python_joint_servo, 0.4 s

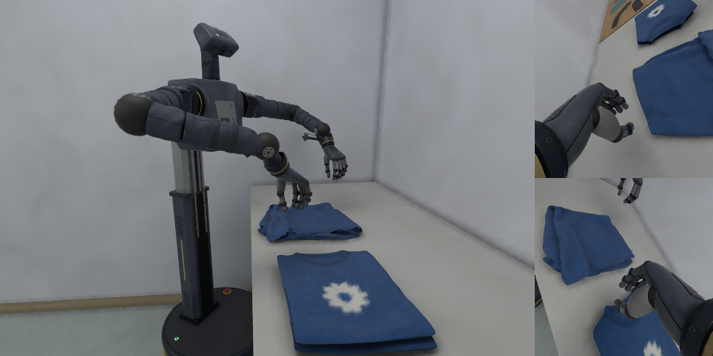R joints 79 62 -98 107 101 -41 -34, 481 -196 167, 0 1 -100, 36 93 1, 25, tips 16 28 123, 21 68 125, 4 69 125, -12 70 122, -28 72 109. L joints 69 72 -89 115 71 -38 9, 485 257 166, 1 -1 -100, -78 63 -2, 29, tips 15 -26 124, 21 -70 125, 4 -70 126, -12 -71 122, -28 -74 109. Torso joints 801. Base. Camera 805 -940 447, -46 86 -23, 88 47 -2
right.servo_j([1.384, 1.078, -1.715, 1.866, 1.757, -0.716, -0.589])
right.gripper.move(0.025)
right.move_thumb(0.016, 0.028, 0.123)
right.move_index(0.021, 0.068, 0.125)
right.move_middle(0.004, 0.069, 0.125)
right.move_ring(-0.012, 0.070, 0.122)
right.move_little(-0.028, 0.072, 0.109)
left.servo_j([1.212, 1.259, -1.551, 2.005, 1.239, -0.670, 0.151])
left.gripper.move(0.029)
left.move_thumb(0.015, -0.026, 0.124)
left.move_index(0.021, -0.070, 0.125)
left.move_middle(0.004, -0.070, 0.126)
left.move_ring(-0.012, -0.071, 0.122)
left.move_little(-0.028, -0.074, 0.109)
torso.move(0.801)
base.move(0.000, 0.000, 0.000)

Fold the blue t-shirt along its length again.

right.servo_j([1.296, 1.037, -1.687, 1.843, 1.877, -0.750, -0.874])
right.gripper.move(0.029)
right.move_thumb(0.015, 0.025, 0.124)
right.move_index(0.021, 0.070, 0.125)
left.servo_j([1.201, 1.042, -1.584, 1.888, 1.071, -0.637, 0.325])
left.gripper.move(0.033)
left.move_thumb(0.015, -0.023, 0.124)
left.move_index(0.021, -0.071, 0.125)
left.move_middle(0.004, -0.071, 0.126)
left.move_little(-0.028, -0.073, 0.109)
